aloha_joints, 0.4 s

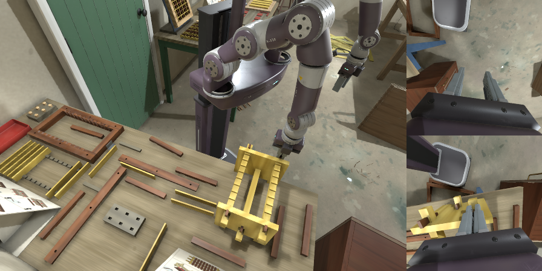R joints -7 43 1 125 26 14 43, 375 -126 175, -6 11 -99, 89 46 0, 7. L joints 27 19 9 126 0 26 -28, 333 329 274, 0 0 -100, 0 100 0, 44. Torso joints 829. Base. Camera 549 -688 845, -50 43 -75, 64 77 2
[0.478, 0.326, 0.162, 2.203, 0.006, 0.450, -0.488, 0.47, -0.117, 0.752, 0.025, 2.180, 0.461, 0.253, 0.758, 0.07, 0.829, 0.000, 0.000, 0.000]

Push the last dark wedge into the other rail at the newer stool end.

[0.478, 0.326, 0.162, 2.203, 0.006, 0.449, -0.488, 0.47, -0.119, 0.752, 0.024, 2.181, 0.460, 0.253, 0.761, 0.23, 0.829, 0.000, 0.000, 0.000]
